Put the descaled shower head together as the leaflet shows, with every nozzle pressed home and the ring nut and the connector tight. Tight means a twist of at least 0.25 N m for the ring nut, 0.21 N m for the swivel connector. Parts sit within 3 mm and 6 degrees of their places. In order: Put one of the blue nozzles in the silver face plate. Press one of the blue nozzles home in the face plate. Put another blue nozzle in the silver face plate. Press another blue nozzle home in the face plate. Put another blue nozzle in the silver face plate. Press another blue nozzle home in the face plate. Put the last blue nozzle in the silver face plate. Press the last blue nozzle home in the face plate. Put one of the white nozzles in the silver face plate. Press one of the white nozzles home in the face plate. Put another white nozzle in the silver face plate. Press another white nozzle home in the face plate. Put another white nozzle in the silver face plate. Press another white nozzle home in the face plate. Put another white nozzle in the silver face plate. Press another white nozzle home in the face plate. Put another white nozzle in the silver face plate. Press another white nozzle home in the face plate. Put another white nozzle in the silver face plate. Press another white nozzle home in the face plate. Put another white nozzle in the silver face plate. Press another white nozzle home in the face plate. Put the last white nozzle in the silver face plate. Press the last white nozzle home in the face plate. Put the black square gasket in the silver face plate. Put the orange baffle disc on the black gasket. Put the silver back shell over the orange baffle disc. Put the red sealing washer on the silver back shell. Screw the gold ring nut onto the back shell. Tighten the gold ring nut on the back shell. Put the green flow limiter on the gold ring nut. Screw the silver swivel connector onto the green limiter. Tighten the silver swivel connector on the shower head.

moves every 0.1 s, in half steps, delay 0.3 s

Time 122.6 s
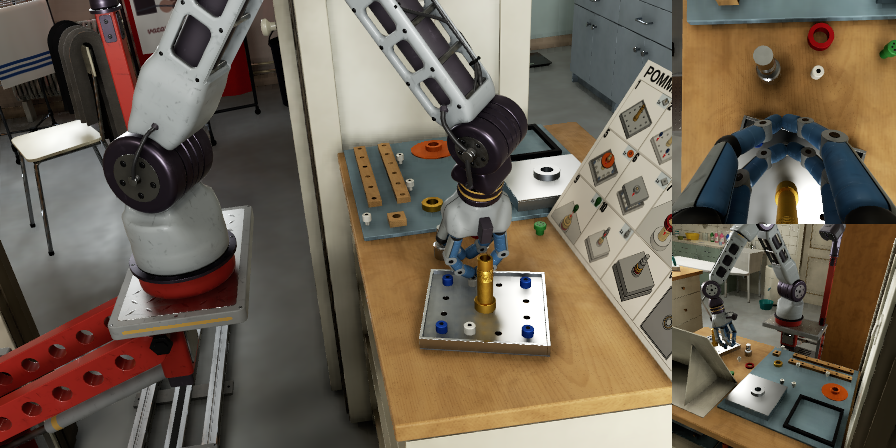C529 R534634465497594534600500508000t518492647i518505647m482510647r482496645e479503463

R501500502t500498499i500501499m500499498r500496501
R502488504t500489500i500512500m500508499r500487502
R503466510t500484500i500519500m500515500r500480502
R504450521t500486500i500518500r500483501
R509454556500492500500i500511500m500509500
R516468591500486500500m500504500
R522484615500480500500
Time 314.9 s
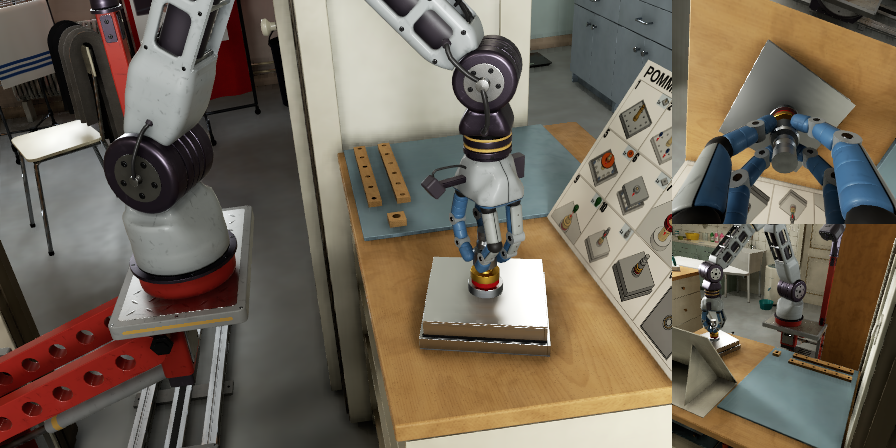C529 R537619445500600500472500596014t518485646i518515646m482510646r482493647e468496468

R498500501500612500500m500492497r500511495
R498500501500614500500
R499500503500614500500
R499500503499614498500
R499500503499614498500
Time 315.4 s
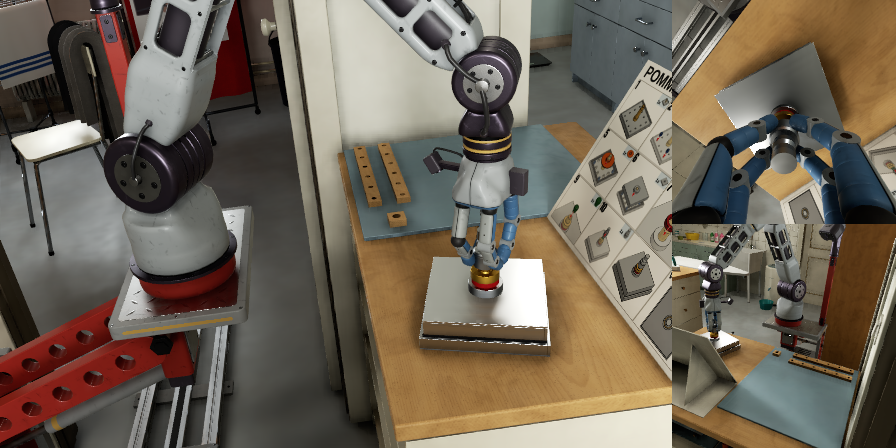C529 R537619445500600500569500573012t519486646i518514646m482508645r482494646e468496467

R502500504500612500500
R502500504500612500500
R502500504497614499500
R504500503497614499500
R504500503499614498500
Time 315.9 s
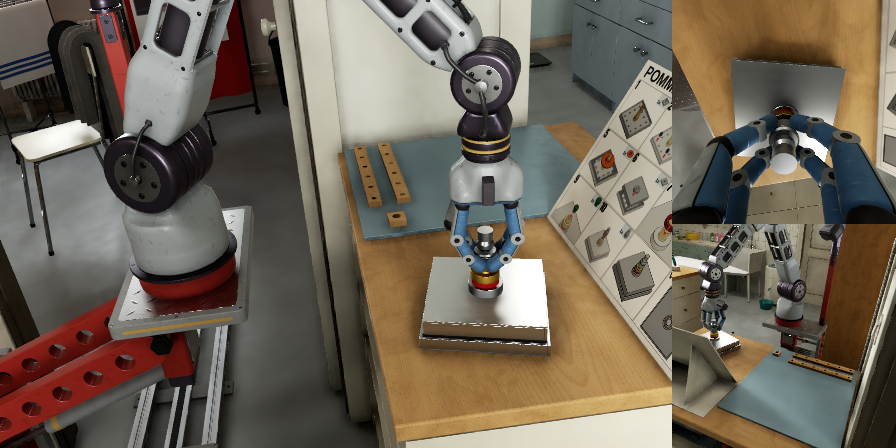C529 R536620445500600500597500477012t519486646i518514646m482508646r482493646e468496467

R504500503499614498500
R505500502499614498500
R505500502499612498500
R504500500497612499500
R504500500497614499500
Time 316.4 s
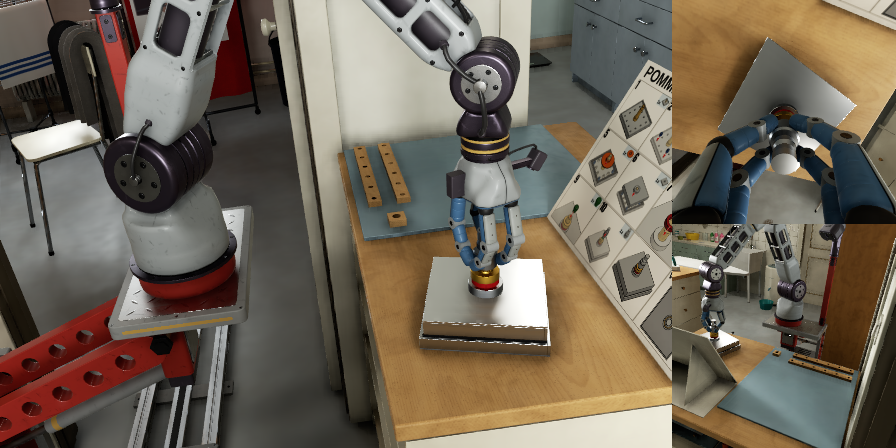C529 R536620445500600500539500408011t519486646i518514646m482508646r482493646e468496468

R504500500499614498500
R504500498499614498500t500510496m500493497r500510496
R504500498500614500500
R504500498500612500500
R503500496497604499500
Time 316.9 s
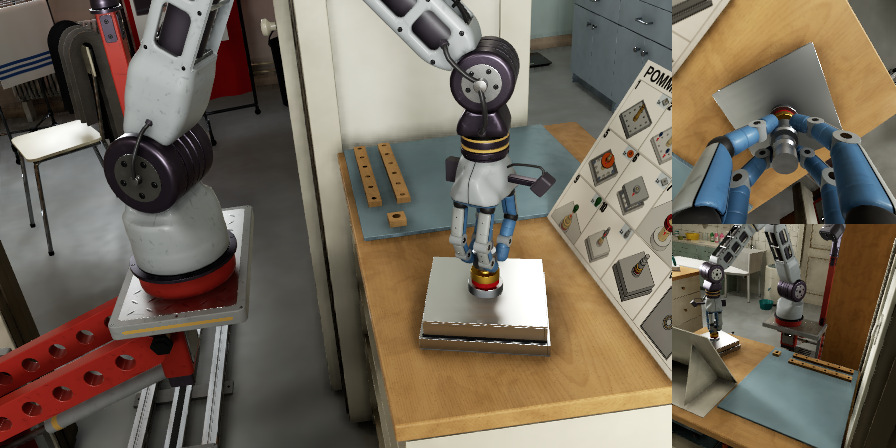C529 R536620446500600500432500426012t519487646i518514646m482508646r482494646e468496468

R501500497497568499500
R501500497500526500500
hold
hold
R500498496t499507497i500490496m500495498r500507497
